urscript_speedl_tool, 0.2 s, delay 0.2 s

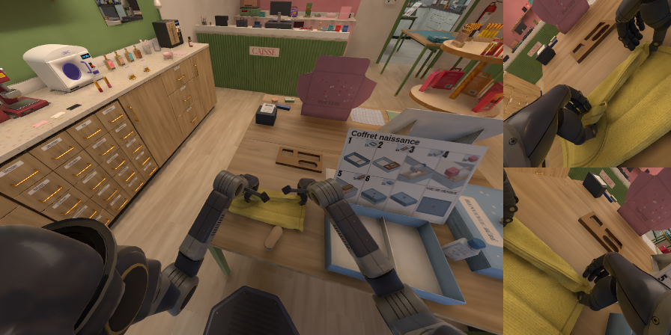R 203 597 372, 0 100 0, 10 0 99, 30, tips 15 24 124, 21 69 125, 4 69 125, -12 70 122, -28 72 109. L -3 591 381, 0 100 0, -43 0 -90, 34, tips 15 -22 124, 21 -71 125, 4 -71 125, -13 -71 121, -28 -74 109. Base. Head 14 48. Camera 620, 0 74 67, 100 0 0

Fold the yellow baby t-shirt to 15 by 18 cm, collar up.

speedl(in_tool([0.012, -0.054, -0.002, 0.04, 0.00, 0.00]), a=5) # right
rq_move(177) # right
set_thumb([0.000, 0.000, 0.000]) # right
set_index([0.000, 0.000, 0.000]) # right
set_middle([0.000, 0.000, 0.000]) # right
set_ring([0.000, 0.000, 0.000]) # right
set_little([0.000, 0.000, 0.000]) # right
speedl(in_tool([0.013, 0.075, 0.002, -0.07, -0.01, 0.01]), a=5) # left
rq_move(164) # left
set_thumb([0.000, 0.000, 0.000]) # left
set_index([0.000, 0.000, 0.000]) # left
set_middle([0.000, 0.000, 0.000]) # left
set_ring([0.000, 0.000, 0.000]) # left
set_little([0.000, 0.000, 0.000]) # left
set_base([0.000, 0.000, 0.00])
set_head([0.00, 0.00])
